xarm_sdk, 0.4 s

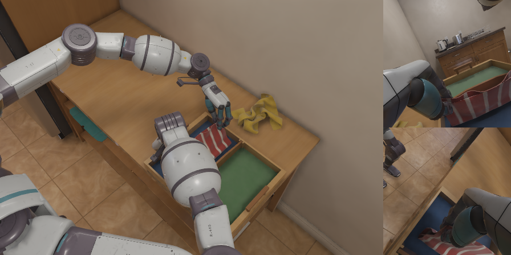R 571 -209 114, 17 -40 -90, 0 91 -41, 0, tips 20 46 154, 31 64 155, 6 64 155. L 814 -210 116, -21 -40 -89, 0 91 -41, 0, tips 19 -46 154, 30 -64 155, 6 -62 155. Base. Camera 218 -659 1114, 41 42 -81, 71 -71 -1
right.set_servo_cartesian([571.2, -208.6, 114.4, -155.5, 8.9, -175.9])
right.set_gripper_position(0)
right.move_thumb(20.1, 45.7, 154.3)
right.move_index(31.3, 63.8, 155.4)
right.move_middle(6.1, 63.8, 154.8)
left.set_servo_cartesian([814.2, -210.3, 116.0, -155.4, -11.1, 175.1])
left.set_gripper_position(0)
left.move_thumb(18.6, -45.9, 154.2)
left.move_index(30.1, -63.5, 155.2)
left.move_middle(5.8, -62.0, 155.4)
base.move(0.0, 0.0, 0.0)

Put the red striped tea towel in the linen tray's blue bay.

right.set_servo_cartesian([570.8, -196.0, 101.3, -155.1, 9.1, -175.8])
right.move_thumb(25.3, 81.0, 139.6)
right.move_index(28.0, 40.4, 144.7)
right.move_middle(6.7, 53.8, 149.7)
left.set_servo_cartesian([814.8, -196.1, 102.5, -155.0, -10.8, 175.0])
left.move_thumb(22.4, -62.1, 149.3)
left.move_index(29.2, -53.2, 151.7)
left.move_middle(6.3, -56.5, 153.0)
